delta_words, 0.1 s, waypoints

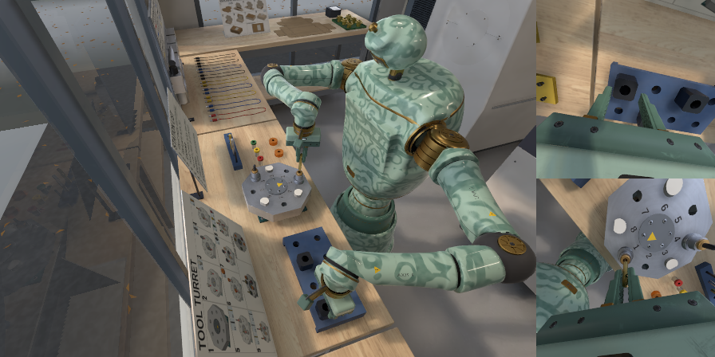R 101 631 694, -1 100 0, -100 -1 7, 9. L 136 719 230, 0 100 0, -28 0 96, 48. Base. Camera 1621, -2 73 69, 100 3 0

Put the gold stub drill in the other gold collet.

R down 12 near 4 tipaway 0 close 9 L right 0 B500500500
